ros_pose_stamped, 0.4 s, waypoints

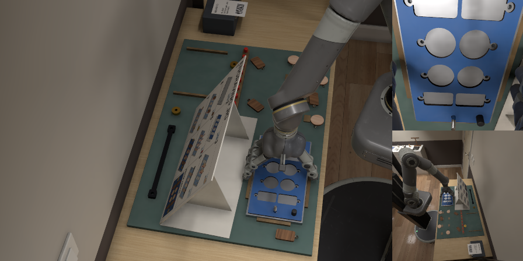R 311 266 56, 1 -1 -100, 96 28 1, 152, tips 0 -92 176, 30 91 178, 0 89 178, -30 90 178. Base. Camera 3 1221 1487, 32 -53 -78, -88 -47 -4
pose: {position: {x: 0.3106, y: 0.2658, z: 0.0562}, orientation: {x: 0.598, y: 0.801, z: 0.000, w: 0.005}}
gripper: {position: 0.1523}
thumb: {thumb_x: 0.0000, thumb_y: -0.0925, thumb_z: 0.1760}
index: {index_x: 0.0303, index_y: 0.0907, index_z: 0.1779}
middle: {middle_x: 0.0000, middle_y: 0.0887, middle_z: 0.1782}
ring: {ring_x: -0.0303, ring_y: 0.0900, ring_z: 0.1784}
base: {forward: 0.0000, left: 0.0000, turn_left: 0.000}

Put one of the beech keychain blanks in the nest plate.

pose: {position: {x: 0.3107, y: 0.2653, z: 0.0606}, orientation: {x: 0.602, y: 0.799, z: -0.002, w: 0.008}}
thumb: {thumb_x: 0.0000, thumb_y: -0.0931, thumb_z: 0.1756}
index: {index_x: 0.0303, index_y: 0.0905, index_z: 0.1781}
middle: {middle_x: 0.0000, middle_y: 0.0908, middle_z: 0.1778}
ring: {ring_x: -0.0303, ring_y: 0.0902, ring_z: 0.1780}
